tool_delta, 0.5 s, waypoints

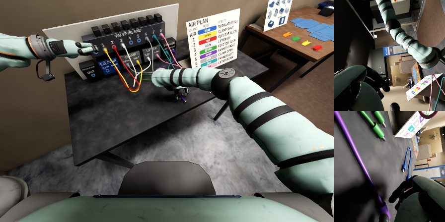R 96 513 404, 29 89 -35, 81 -3 59, 13, tips 14 21 90, 14 58 91, 6 36 62. L -255 226 388, 43 50 75, -89 38 26, 14, tips 14 -21 91, 14 -58 91, 6 -37 62. Base. Head 0 52. Camera 523, 0 85 53, 100 0 0

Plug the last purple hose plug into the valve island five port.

R504500509500500500500t499500500i500500500m500500500 L500500500500500500501t500500500i500500500m500501499 B500500500
